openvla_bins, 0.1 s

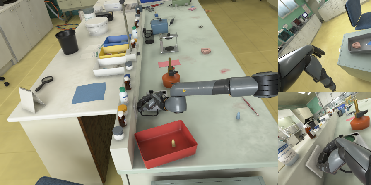R 7 70 1174, -83 44 34, 6 -54 84, 30, tips 15 20 123, 25 67 124, 6 68 125, -14 43 56. L 507 236 478, 14 81 56, 73 -47 50, 96, tips 17 13 122, 29 -106 123, 6 -107 125, -18 -107 121. Camera 792, -14 -81 -56

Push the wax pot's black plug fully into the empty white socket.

128 128 128 128 128 128 79 127 124 128 128 130 129 128 130 129 128 128 128 128 128 128 128 128 128 255 128 128 128 128 128 128 128 128 128 128 128 128
